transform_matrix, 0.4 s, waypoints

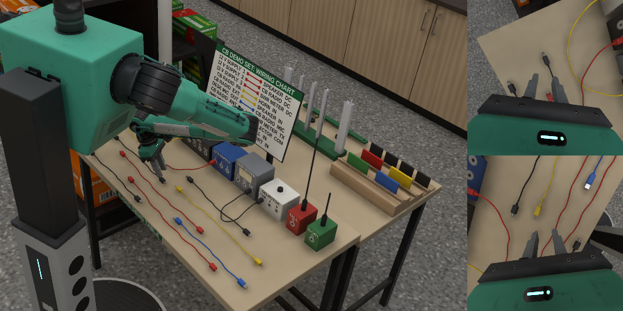R 341 -62 93, 8 -33 -94, -97 -24 0, 29. L 454 247 93, 28 20 -94, 60 -80 0, 29. Base. Camera -886 -981 1335, 71 36 -60, 50 -86 7
right matrix: 0.225 -0.971 0.082 0.341 -0.913 -0.240 -0.331 -0.062 0.341 0.000 -0.940 0.093; gripper: 0.029
left matrix: 0.751 0.599 0.277 0.454 0.563 -0.801 0.204 0.247 0.344 0.002 -0.939 0.093; gripper: 0.029
base: 0.000 0.000 0.000

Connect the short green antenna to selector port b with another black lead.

right matrix: -0.231 -0.969 -0.086 0.256 -0.909 0.247 -0.336 -0.027 0.347 0.000 -0.938 0.066
left matrix: 0.397 0.907 0.144 0.367 0.851 -0.422 0.313 0.278 0.345 -0.002 -0.939 0.066
